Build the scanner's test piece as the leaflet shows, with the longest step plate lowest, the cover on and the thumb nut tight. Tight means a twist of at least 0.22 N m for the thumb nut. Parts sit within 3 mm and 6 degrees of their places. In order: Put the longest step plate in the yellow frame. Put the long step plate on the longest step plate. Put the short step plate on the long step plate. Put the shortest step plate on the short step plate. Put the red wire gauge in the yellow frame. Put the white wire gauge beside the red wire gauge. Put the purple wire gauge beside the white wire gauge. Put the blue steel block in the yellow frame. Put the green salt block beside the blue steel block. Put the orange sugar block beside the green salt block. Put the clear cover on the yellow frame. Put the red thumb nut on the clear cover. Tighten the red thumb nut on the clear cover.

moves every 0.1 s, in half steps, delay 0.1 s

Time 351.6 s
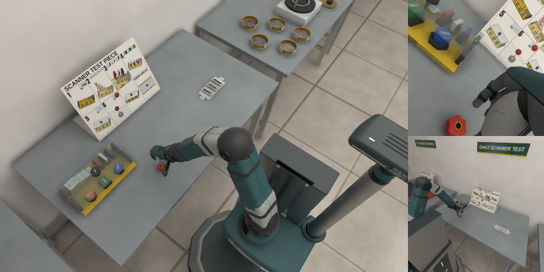C559 R466818404500600500424500565035t515512625i515579626m506544575e530694356

R498526499t500502500
R500522500t500503500i500497500m500500501
R500518500t500501500i500501500
R500516500
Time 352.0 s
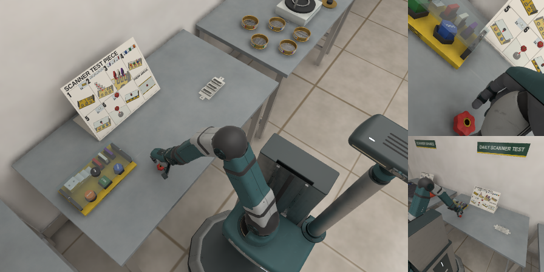C559 R466823404500600500424500565030t515515625i516576626m506543574e526696358

R500514500
R502508501
R502506501
hold
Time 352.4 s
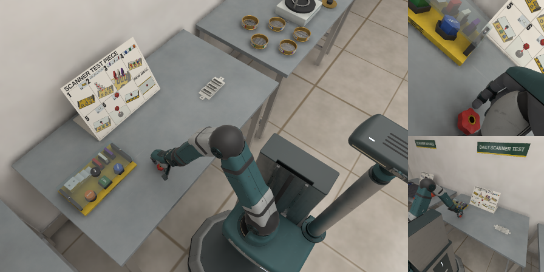C559 R466826404500600500424500565029t515516625i516577625m506544574e525698360

hold
hold
Rt500505500i500495500
hold
Rt500505500i500495500
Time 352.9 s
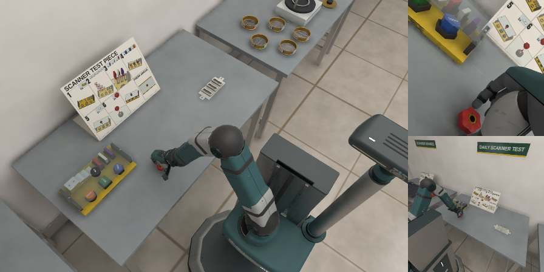C559 R466827404500600500424500565029t515517625i516577626m506544574e524698360

Rt500505500i500495500
Rt500505500i500495500
Rt500505500i500495500
Rt500501500i500499500
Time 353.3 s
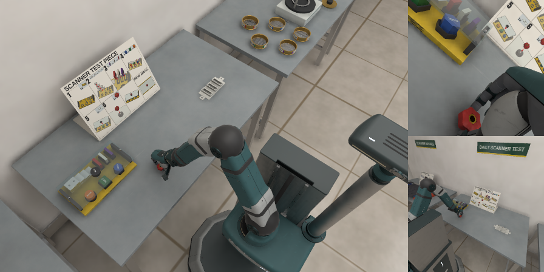C559 R466827404500600500424500565019t515523625i516570626m506544574e524698360

Rt500504499i500496499
Rt500509498i500492498m500500497
Rt501511497i501489497
Rm500500497
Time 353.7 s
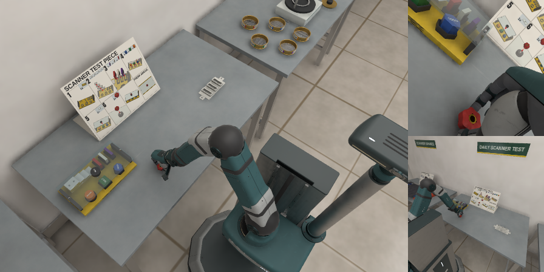C559 R466827404500600500424500565017t515525625i515569625m506544573e524698360

Rt500511497i501489497m500500497
Ri501489498m500500497
Rt500511498m500500497
hold
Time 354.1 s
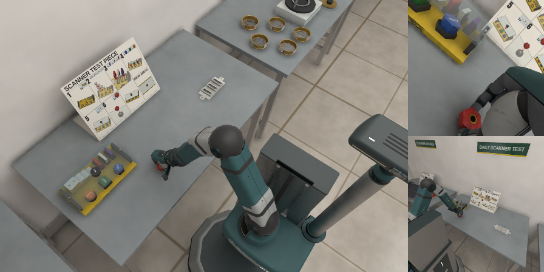C559 R466827404500600500424500565016t515525624i515569625m506544569e524698360

Rm500500497
hold
Rt500506499i501494499m500500497
R500498500t500505499i501495499m500501498
R500496500m500501500
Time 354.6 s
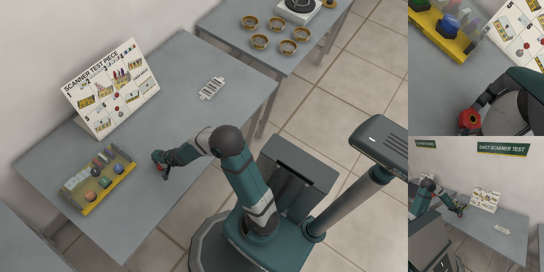C559 R466827404500600500424500565017t515525624i515569626m506544565e524698360

R500494500
R500492500m500500502
R500486500
R498480499
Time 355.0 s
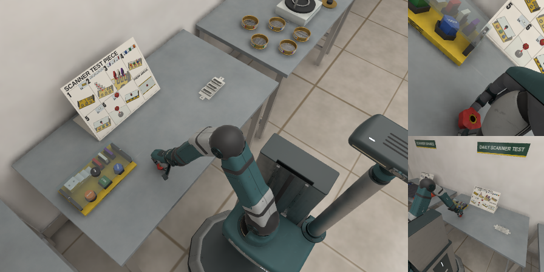C559 R466825404500600500424500565018t515525624i516569626m506545565e525697360

R497470500
R496462499500498500500
R483456499500496500500
R465456495500494500500
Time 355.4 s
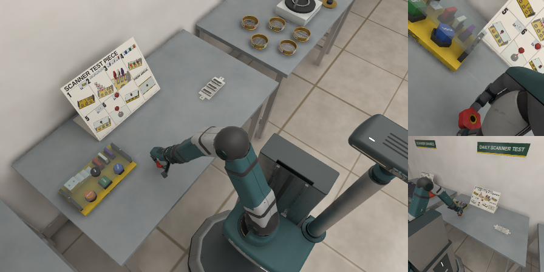C559 R465819404500600500423500564017t515525624i516569626m506544566e529694356

R446458490500492500500
R433460487500488500500
R427458485500488500500
R424460482500488500500
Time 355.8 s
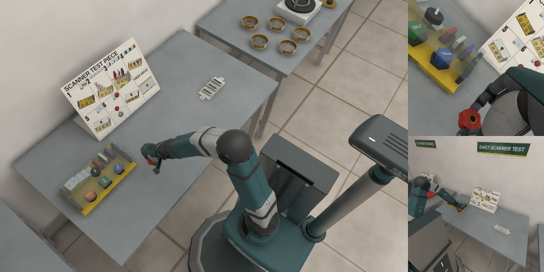C559 R455810403500600500419500559017t515525624i516569626m506544566e529693353

R425460478500488500500
R425464475500488500500
R422472478500488500500
R420484481500490500500
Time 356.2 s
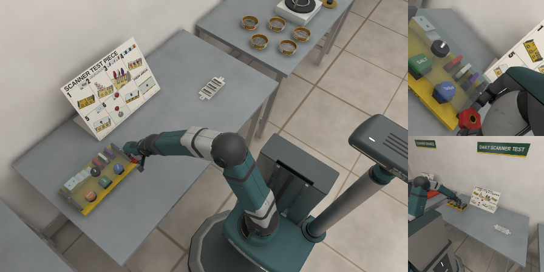C559 R439802399500600500414500552017t515525624i516569626m506544566e525694351

R419494483499490502500
R417500484500490503500i500494499
R417500481502490501500t500505499
R418498480500490500500t500506499i500493499
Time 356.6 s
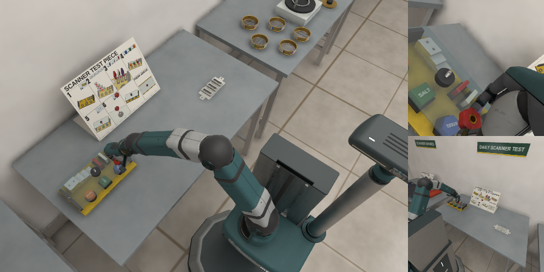C559 R422800396500600500411500545017t515525624i516569626m506544566e516700352

R422496478499492502500t500505499i501494499
R428498477500492503500
R446508481
R463516488500496500500
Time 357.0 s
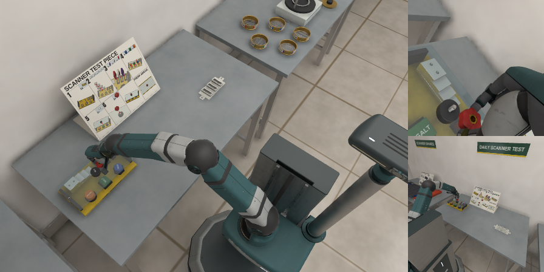C559 R405800392501600500408501539017t515525624i515569626m506544566e506708353

R478518492t500507499i500493498
R488514495t500505499i500495498
R494508498500500503500i500495499
hold
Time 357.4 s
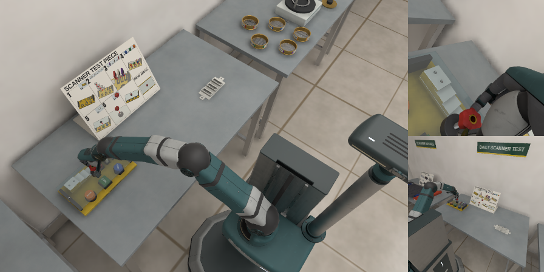C559 R400803390501600500407501537017t515525624i515569625m506544566e502712353

hold
hold
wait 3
R500500503
hold
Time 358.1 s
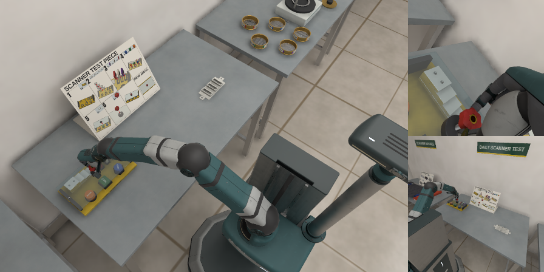C559 R399803390500600500407500537017t515525624i515569626m506544566e502712353

hold
hold
R501498498
R503500497
R503500497
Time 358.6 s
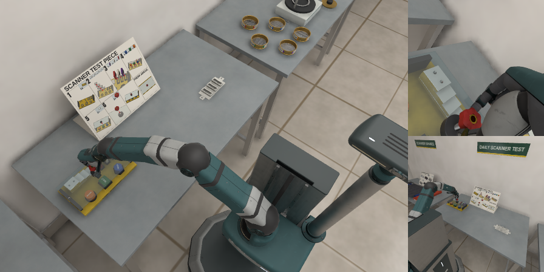C559 R400803390500600500407500537017t515525624i515569626m506544566e502712353

hold
R501502498
hold
hold
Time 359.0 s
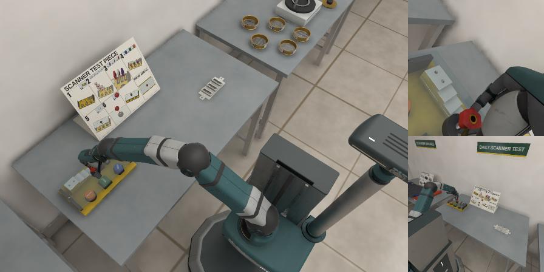C559 R400804390500600500407500537017t515525624i515569626m506544566e502712353

R499502502
hold
R500502500
R500502500
R500502500t499504499i501494499
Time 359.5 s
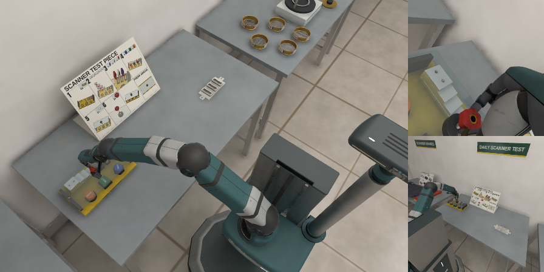C559 R400804390500600500407500537017t515525624i515569626m506544566e502712353

R500504500
hold
R501502498
R500502500
